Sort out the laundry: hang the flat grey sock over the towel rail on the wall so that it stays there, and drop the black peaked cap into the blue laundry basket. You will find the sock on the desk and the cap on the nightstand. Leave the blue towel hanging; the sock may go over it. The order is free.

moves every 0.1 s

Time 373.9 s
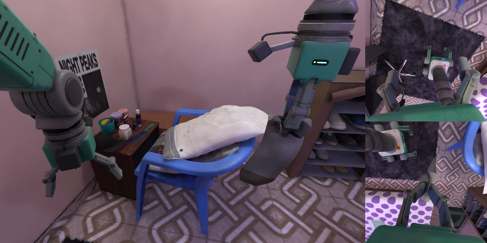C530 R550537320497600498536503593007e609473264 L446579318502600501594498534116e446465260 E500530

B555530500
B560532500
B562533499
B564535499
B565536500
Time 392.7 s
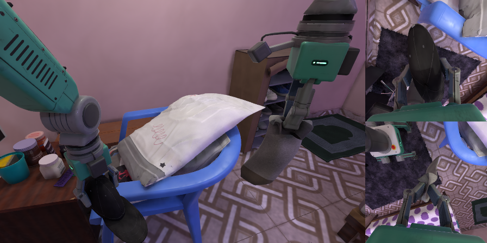C530 R550537320498600497536503593007e610473263 L449592323503600502565497576058e442471273 E500530

B507477471
B508470464
B509465457
B510461449
B511456442
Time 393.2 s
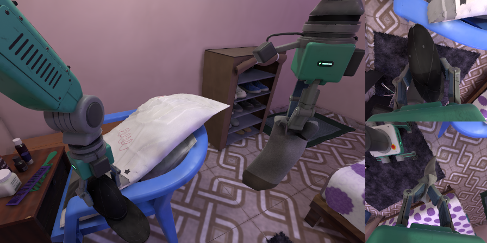C530 R552537320497600497536503593007e612474263 L450591323502600502565497576058e444471273 E500530

B512452437
B512447432
B513443427
B514439422
B514437419
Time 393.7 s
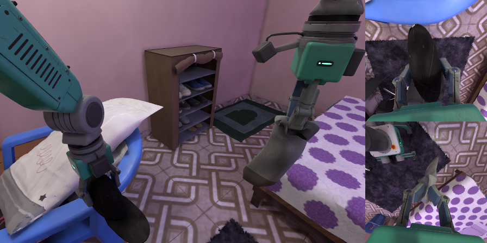C530 R552537319497600497536503593007e612474263 L450591323502600502565497576058e443471273 E500530

B514435416
B515433414
B515431412
B515431411
B515431411
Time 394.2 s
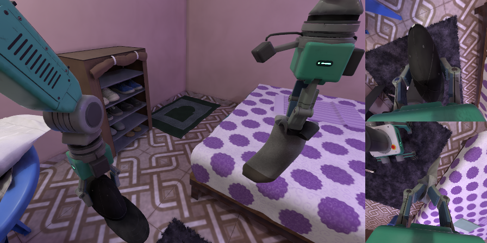C530 R551537319497600497536504593007e611474263 L450591323502600501565498576058e443471272 E500530

B515431412
B515433414
B514435416
B514437419
B513439423
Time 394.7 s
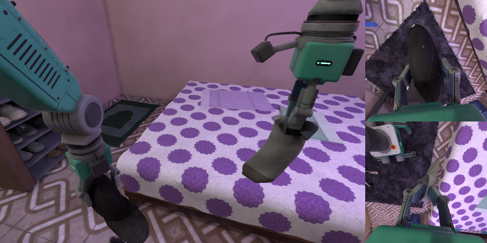C530 R551537319497600497536504593007e615473260 L449591323502600502565498576058e447471275 E500530

B513443427
B512447431
B512452437
B511456443
B510461450
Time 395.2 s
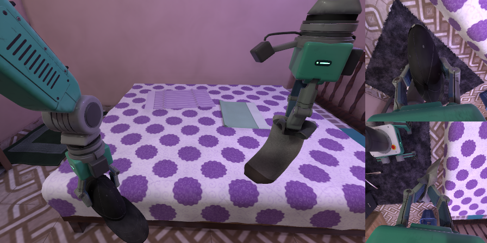C530 R551537319497600498536503593007e609473263 L449591323502600502565498576058e441471273 E500530

B508466456
B507472463
B506478471
B505484479
B503491487
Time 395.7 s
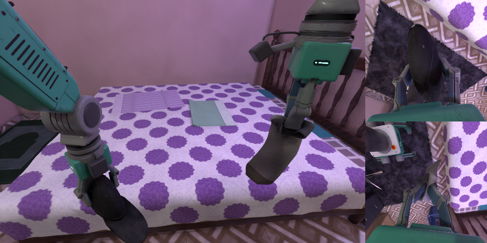C530 R550537320497600498536503593007e609473263 L448591323502600502565498576058e440471273 E500530

B501496495
B501497497
B504493496
B507488492
B509483488
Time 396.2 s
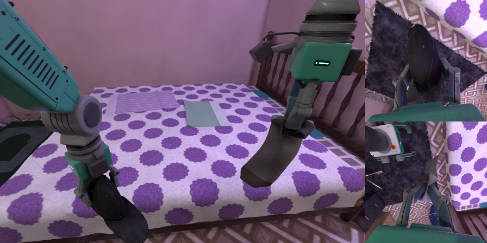C530 R551537320498600498536503593007e612473263 L450591323503600502565497576058e443471273 E500530

B512478484
B515473481
B517468477
B519464474
B521461471
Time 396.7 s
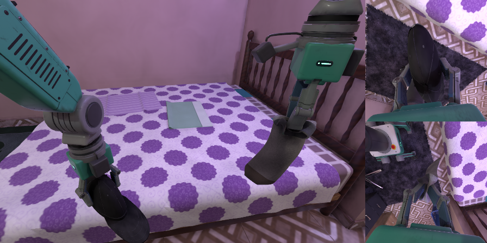C530 R552537320497600497536503593007e612474263 L450591323502600502565497576058e443471273 E500530

L501500499 B523457468
B525452465
B527448462
B528445460
B530442458
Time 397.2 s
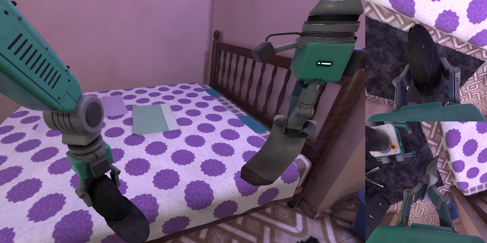C530 R552537320497600498536503593007e615474263 L450591323502600502565497576058e447471275 E500530

B531439455
B532437454
B533435453
B534433451
B535431450
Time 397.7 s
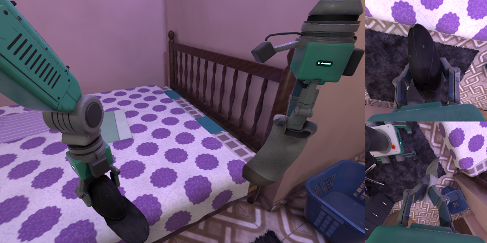C530 R551537319497600498536503593007e612474263 L450591323502600502565497576058e443471273 E500530

B535430450
B536429449
B535430449
B535430448
B535430449
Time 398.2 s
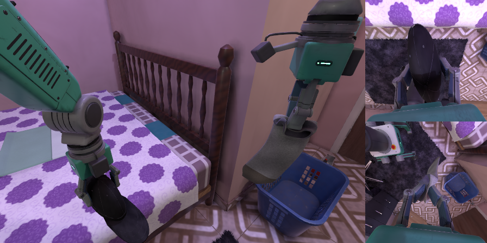C530 R551537319497600497536503593007e611473263 L449591323502600502565497576058e442471273 E500530

B535431450
B534432451
B534433451
B533435453
B532438455
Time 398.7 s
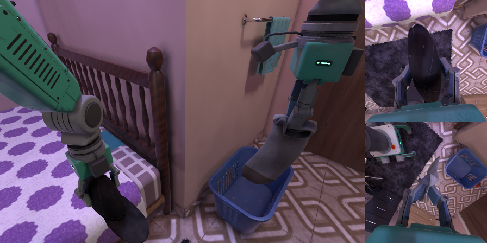C530 R551537319497600498536503593007e615473263 L449591323502600502565497576058e446471275 E500530

B530440456
B529443458
B528446461
B526450464
B524454466
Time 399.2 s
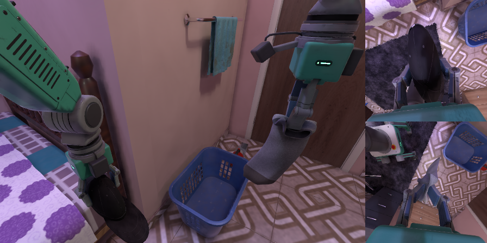C530 R551537319497600497536503593007e613473263 L449591323502600502565498576058e445471275 E500530

B522458468
B520461472
B518465475
B516470478
B514476481
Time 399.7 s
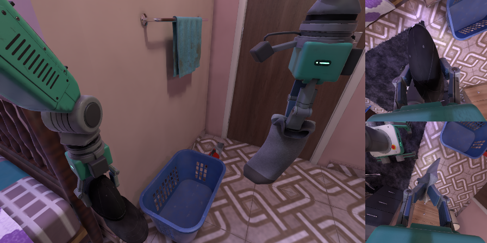C530 R551537319497600498536503593007e609473263 L449591323502600502565498576058e441471273 E500530

B511480485
B508485488
B504491491
B501497495
hold
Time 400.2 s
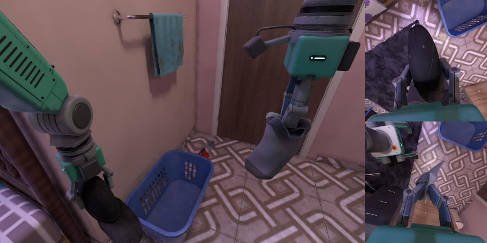C531 R546537317497600497536504593007e601470259 L444590320501600502565498576058e432468268 E500530

hold
hold
hold
hold
hold
